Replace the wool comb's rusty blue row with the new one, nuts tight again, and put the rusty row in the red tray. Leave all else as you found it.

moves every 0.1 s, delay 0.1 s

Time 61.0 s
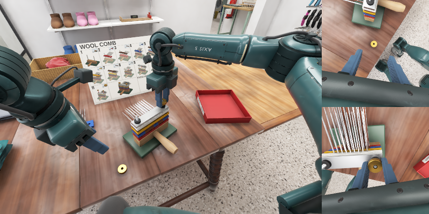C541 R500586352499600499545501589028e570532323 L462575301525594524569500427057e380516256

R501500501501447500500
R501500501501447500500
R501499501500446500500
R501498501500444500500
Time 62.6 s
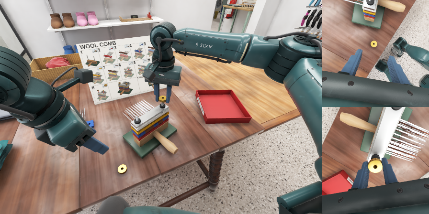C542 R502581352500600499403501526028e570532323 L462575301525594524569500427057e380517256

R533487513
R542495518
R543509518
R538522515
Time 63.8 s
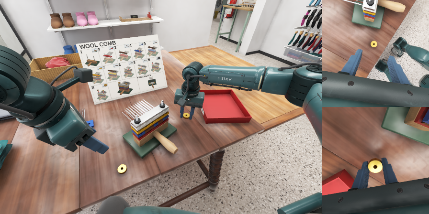C542 R527618362501600499404501527028e585547318 L462575301525594524569500427057e380515256

R499513501
R500507501501500500522
R500503500
R500502500
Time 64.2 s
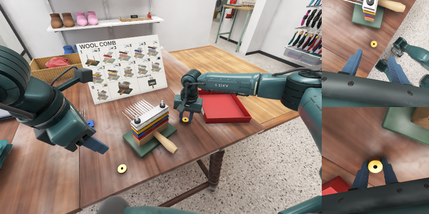C541 R527622362500600500404500527038e584549318 L462575301525594524569500427057e380516256

hold
hold
hold
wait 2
R501495500
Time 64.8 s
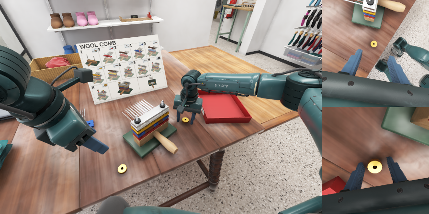C542 R527622362500600500404500527050e584549318 L462575301525594524569500427057e380516256

R501487500
R500475500
R500466500
R499461500
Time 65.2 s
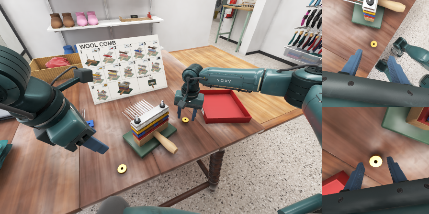C542 R527614362500600500404500527050e585546318 L462575301525594524569500427057e380516256

R499459500
R500459500
R500460499499501500500 L501500501
R497460497497504501500 L503501507
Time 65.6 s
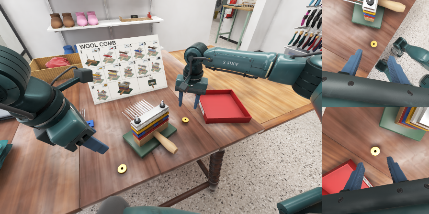C542 R527594362500600500404500527050e587538317 L462575301525594524569500427057e380515256

R490462495494509502500 L507503515
R479469493490516504500 L513506528
R470478492487522506500 L518508538
R465489491486526508500e482498507 L521509543
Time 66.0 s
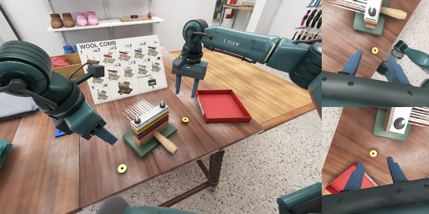C542 R518580359493599487413500549050e581534320 L467577312525594523569500427057e387516265

R465497491486526509507 L520509542
R472500494490520508500 L516507532
R482501496494512505500 L510504519
R491500497497506503500 L505501509
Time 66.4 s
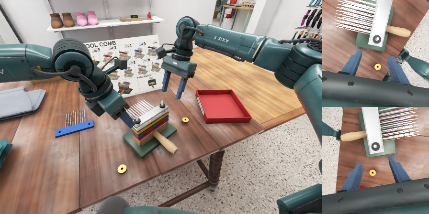C542 R507579356477595477430501571057e577535321 L474581325525594523569500427057e395519274

hold
hold
R500500500
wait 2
R499504499 L501504501
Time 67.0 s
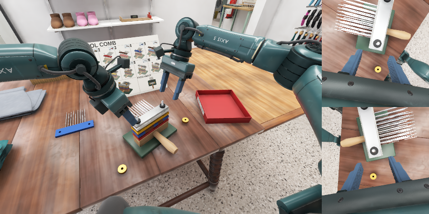C542 R505579356475594476432501574057e577536322 L474581327525594524569500427057e396519276

R497509498 L503508502
R495516496 L506515504
R493521494 L508521505
R493524494 L508525506
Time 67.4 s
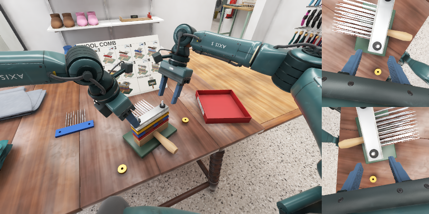C542 R503586354475594476432501573057e576539322 L477587328525594524569500427057e399522278

R493524494 L507526506e508509508
R494521495 L506521505
R496516496 L505515504
R498510498 L503510502
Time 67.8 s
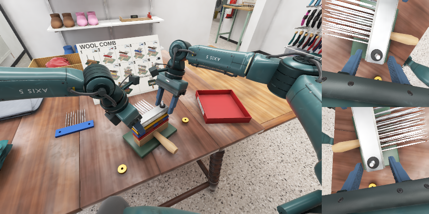C542 R501594352475594476432501573057e576542322 L479596330525594524569500428057e401525281

R499506499500500500460 L501506502501500500460
R499503500501500500460 L500502501501500500460
R500502500500500500460 L501501500500500500460
R501500500500500500460 L500501500500500500460
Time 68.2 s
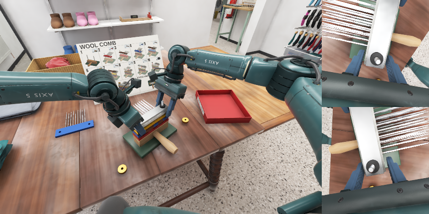C542 R501597352475594476432501573040e576544322 L480598331525594524569501428040e403527282

R500500501500500500460 L501501500500500499460
hold
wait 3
R500496500 L501498500
R500492500 L501493500
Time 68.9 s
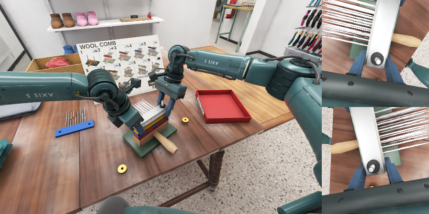C541 R501597352475594476432501573040e576544322 L480598331525594524569500428040e402527282

R500483501 L500484499
R500476501 L500477498
R500474501 L500475498
R501474501 L500475498
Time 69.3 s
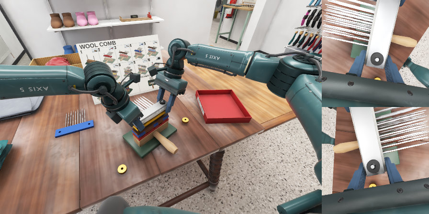C542 R500590352476594476432501573040e575540322 L480591331525594525569500428040e402523281

R501474502 L500475498
R502475502 L500476498
R501481502e502488498 L500481498
R501487502e502491498 L499488499
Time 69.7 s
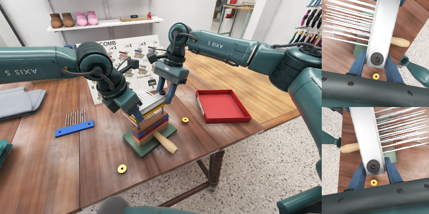C542 R501580352476594476431501573040e575535322 L480581331525594525569500428040e402519279

L499494499
hold
hold
R501498501
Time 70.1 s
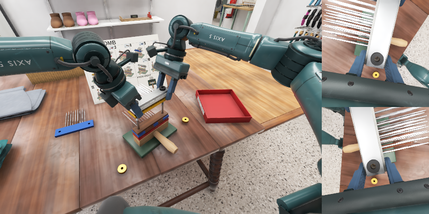C542 R500577352476594476432501573040e575534322 L480578331525594525569500428040e402518279

L499499498
R496498497501502501500 L494499495500502500500
R489498492500503501500 L486498491500503500500e488497491
R479498483500505500500 L475497484499505500500
R470498475500506500500 L465497478499506500500
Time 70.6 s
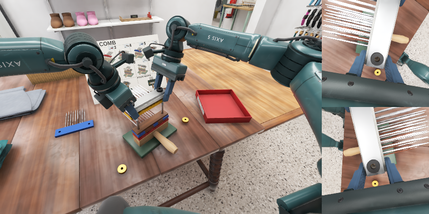C542 R495578347475594477435501576040e573534322 L474578328526594523566500425040e396518275

R464499471501507500500 L459498475500507500500
R463499470501507501500 L458499475500507500500
R463500470500507501500 L458499474499507500500
R462499470500507500500 L458499474499507500500
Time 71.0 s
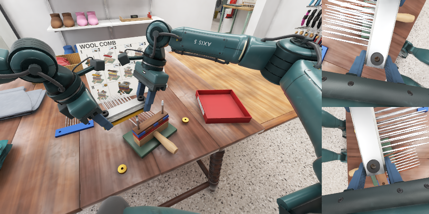C542 R479577334472594480443501582040e566533324 L456578317528594521558500419040e380522260

R462499470500507500500 L458499474499507500500e474507459
R461499469501508501500 L457500473499508500500e477508457
R461499469501508501500 L458499474499508501500e479511456
R461501470501507501500 L458500474499507501500e484512458
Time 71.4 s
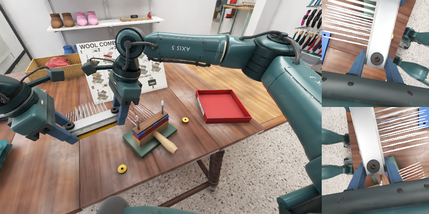C542 R462578321471594483452501588040e553531325 L437579306531593518549501413040e370527241

R463508472500507501500 L461507476499507501500e488511461
R467514474500507500500 L465515479499507500500
R475524480501505500500 L473525483499505500500
R482533486501504501500 L481534487499504501500
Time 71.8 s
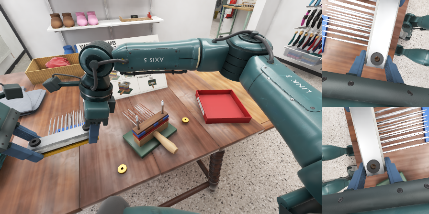C542 R448584309469594486460501592040e540532324 L421585297532593515541501409040e365533225

R492539493 L490540493
R498542498 L496543497
R500542500e497518500 L498543499e499506503
R501541499 L498543499e500509508
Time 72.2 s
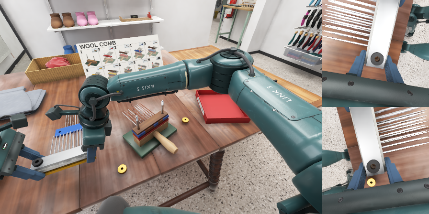C542 R445601307469594486462501592040e537539324 L418601295532594514539501408040e365537223

R500537500 L499539499e500510509
R500533501 L500535499e501507509
R500524501 L500525500
R500515501501501500500 L500517500
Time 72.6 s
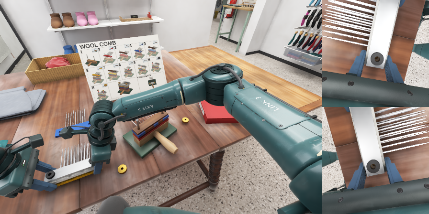C542 R445617307468594486462501592040e536547323 L418618295532594514539501408040e365541226

R501509500 L501510500
R501505501501501500520 L501507500499500500520
R500502501
hold
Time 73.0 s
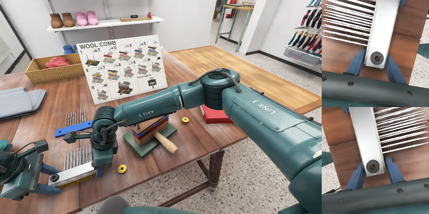C542 R445621307468594487463500593053e535550323 L418622295533594514539500408055e365542228

L499500501
hold
hold
hold
R502494501 L498494499
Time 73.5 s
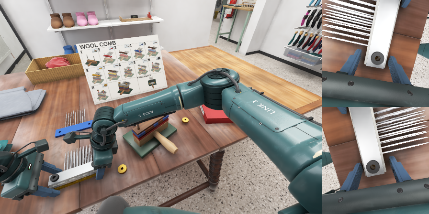C542 R445621307468594487463500593060e535550323 L418622295532594514539500408060e365542228

R505487502 L495486498
R508476503 L492475496
R511467504 L488466495
R513462505 L484462502500500501500
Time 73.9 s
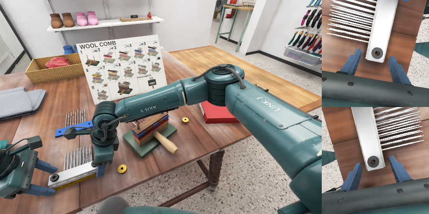C542 R448613308468594487463500593060e539544324 L415614293532594514539500408060e365540222

R514461505 L482463512499501502500
R515460506 L479473528498501503500
R515461507 L477485541498500503500
R517460510500499499500 L476493550498500504500e508491544
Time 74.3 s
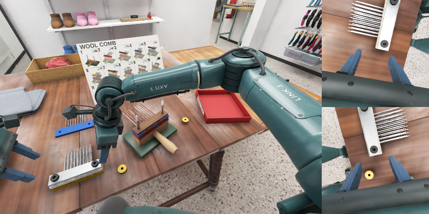C541 R453597310468594487463500593060e545538325 L408601299530595512539500408060e365537224

R520461512500497499500 L476498553498500505500e512492548
R525467518500496499500 L477500554499500506500e516495549
R532473525500495498500 L477500556499500505500e521498551
R536484531501493497500 L477500554498500505500e527500552
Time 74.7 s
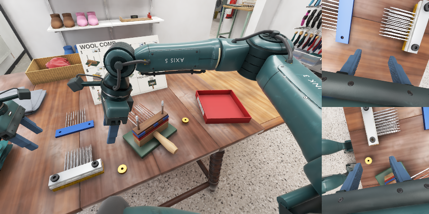C541 R464580317470594486459500591060e558529325 L396599325523597509538500408060e373535251

R538491535502491497500 L479500550499500505500
R539496538501491497500e522501497 L485500538500500504500
R538499539501491496500e518500497 L491502523500500503500
R540501540502490496500e516501497 L494503511
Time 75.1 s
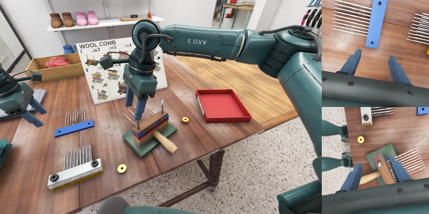C542 R481575333476596485447501585060e568529323 L389598344518598507538500408060e384536268

R540502539503490497500e517501496
R539504537503491497500
R534506533502492497500
R524509524502494498500
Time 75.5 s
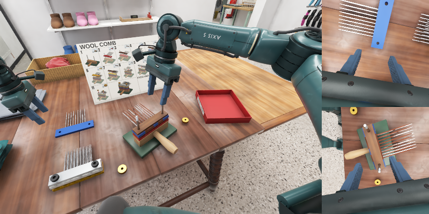C541 R499577350483597485435500576060e574531322 L388599346517598507538500408060e385536269

R513509512501497499500
R505506505501499499500
hold
hold
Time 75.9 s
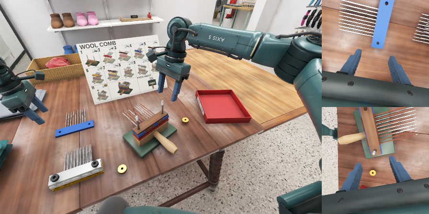C542 R504580355485598486432500573060e575532322 L388599346517598507538500408060e385536269

hold
hold
R499505499500500500497 L501506500500500500497
R498512497 L503514499500499500507
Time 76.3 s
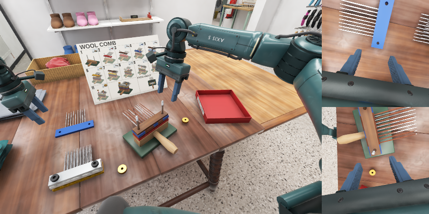C541 R504581355485598486432500573057e575532322 L388600346517598507538500408058e385536269

R496522496 L506525499
R495529495 L508533498500499501500
R495532496 L508535499
R495531497 L506533500
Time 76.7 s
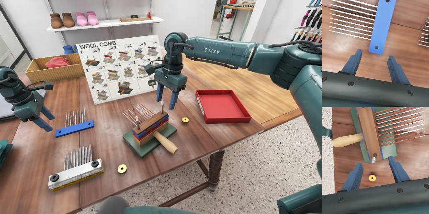C542 R502592353485598486432501574057e575537322 L391613345516598507540501408057e385542269

R495525497 L504527501
R496519497 L503521501
R498511498 L502513501
R500506499500500500460 L501506501500500500460
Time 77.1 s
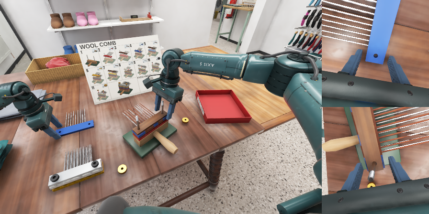C542 R500601352485598486432500573057e574541323 L392622346516598507540501408057e387547270

R500503500500500500460 L500502501500500500460
R500502500500500500460 L500501501500500500460
R500500500500500500460 L500501500500500500460
R500500500500500500490 L500501500500500500490
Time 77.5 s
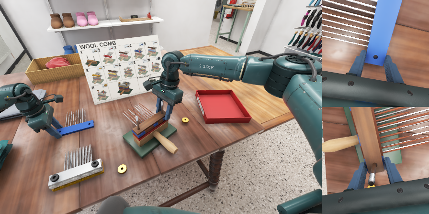C541 R500602352485598485432501573040e573542323 L392623346516598507540500408040e387547271

R500500500500500500490 L500501500500500500490
R500500500500500500490 L500501500500500500490
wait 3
R499496500 L500496500
R499490499 L500491500
R500480499 L501480501
R500473500 L501471500
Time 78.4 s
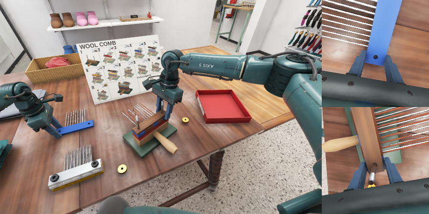C542 R500599351486598486432501573040e574540322 L392621345516599507539500408040e387545270

R500470500 L500468500
R499469500e500484499 L500471500
R499470500e499484499 L501479500
R499473500e499487499 L501487500500500499500
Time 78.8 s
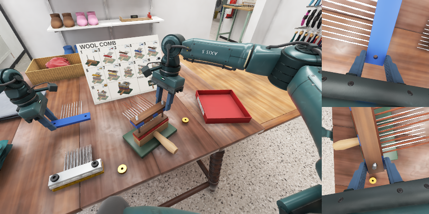C542 R500586352486598486432501573040e573533322 L392608346516599507540501408040e385540269

R499480500 L500493500
R499487500
R500494500
hold
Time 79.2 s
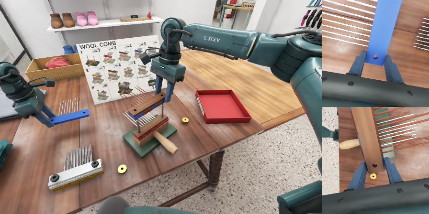C542 R500579352486598486432501573040e573531322 L393606346516598507540500408040e385539269

R501499500500500501500
hold
hold
R506499501499502501500
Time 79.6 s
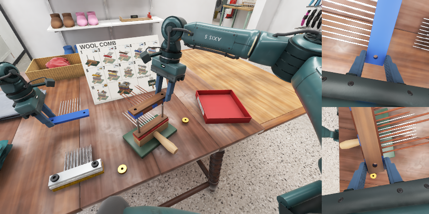C542 R500579352485598486432500573040e573531322 L393606346516598507540500408040e385539269

R515499504499504501500
R528499507500506500500
R539500508500509500500 L501498500
R545500510500511500500 L505494499
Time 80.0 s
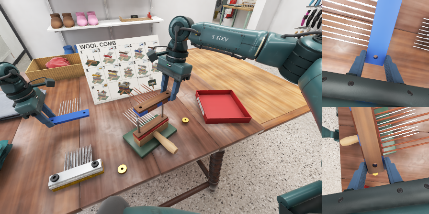C542 R507579353484598486436500577040e579531320 L393606346516598507540500408040e385539269

R545500511499511500500 L511488498
R545500512499510500500 L518479496
R546501512500511501500 L526471495
R546499511500511501500 L531467495
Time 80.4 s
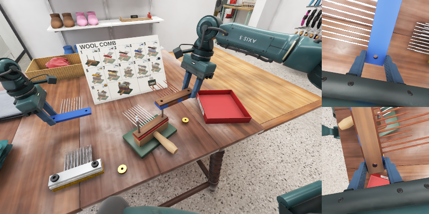C542 R530579359482598489452501588040e595533312 L399599344516598507540500408040e384534267

R546498512500511500500e521498484 L532466495
R547497513500511500500 L535468494500499499500e504479501
R547496512500511500500 L539471494500497499500
R547498511500511500500 L544476493500496499500
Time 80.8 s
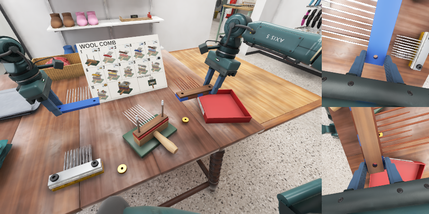C542 R550578365480598493468500595040e604533306 L414585342516598507541500409040e385525267

R546500512500511500500 L547483492500495499500
R545501513500511500500 L550489492500494500500
R545502512500511500500 L552494492500493500500
R544507511500511500500 L553498491500492499500
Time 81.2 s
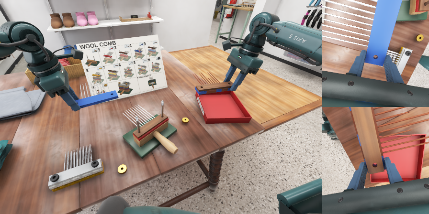C542 R571579370479598496484501599040e608534302 L435578339515599509549500413040e391521271

R541512510500510500500 L552500490500491499500
R535522509500508500500 L553500490500491499500e523489515
R526530506500506500500 L552501491500491500500
R516536503 L551503490500491500500
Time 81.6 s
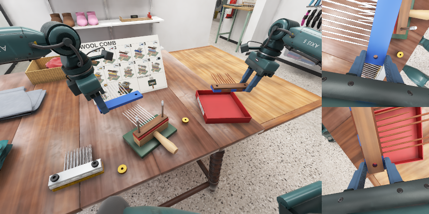C542 R587587374479598498498501600040e609537301 L459579335513599510560500420040e400517278

R508536502501502500500 L548504490500492499500
R503528501 L536502493500494499500
R501517499 L522500496501496499500
R499507499 L510500498
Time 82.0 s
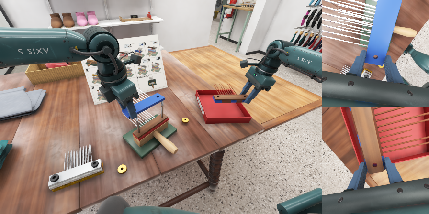C542 R591601375480598499501501600040e609541301 L477580331512599511569500427040e410515282

hold
hold
hold
R500499500500500501500
hold
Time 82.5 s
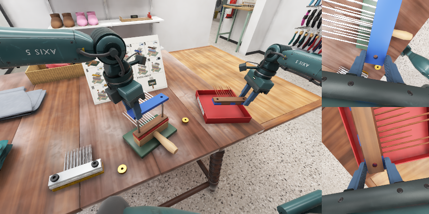C542 R591602375480598500501501600040e609542301 L479581331512599512569500428040e410515283

R499501500 L500499500
R497506501500498501500 L501499501
R496514503 L502500501
R496522503500497500500 L502501500500500500500
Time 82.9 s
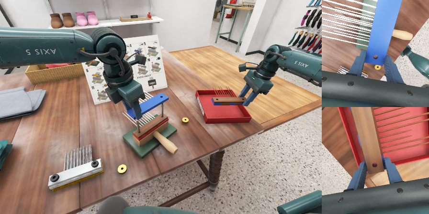C542 R590604376479598499499501600040e608543302 L479581331512599512569500428040e411515283

R497526502 L501503500
R498526501 L501504500
R499522501 L501505501
R499517501501499501500 L501506501
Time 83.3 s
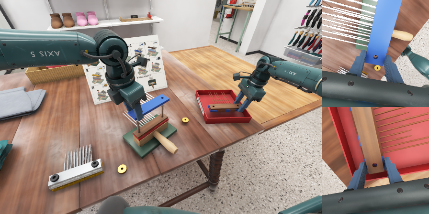C542 R589616376480598498497501600040e605547304 L480582331512599511569500428040e412516284

R500511500 L500506500
R500506499 L500505500
R500504499500500500514
R500501500500500500511
